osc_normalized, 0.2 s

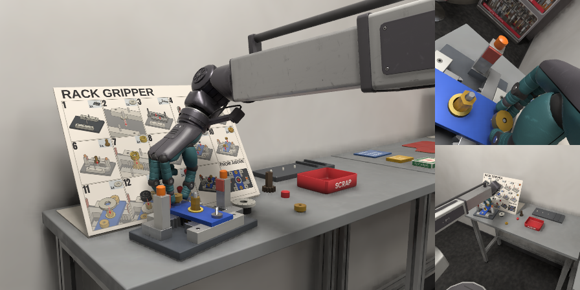R 752 33 64, -1 -1 -100, 7 100 -1, 21, tips 15 26 122, 24 61 123, 6 63 123, -9 32 78, -18 32 70. Camera 165 490 280, 71 -69 -16, -70 -72 -1

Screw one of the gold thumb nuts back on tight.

[0.002, -0.002, 0.000, -0.005, -0.005, -0.620, 0.90, 0.005, 0.062, -0.018, -0.002, -0.019, -0.007, 0.000, -0.033, -0.013, -0.001, -0.008, -0.017, 0.004, -0.002, -0.013]
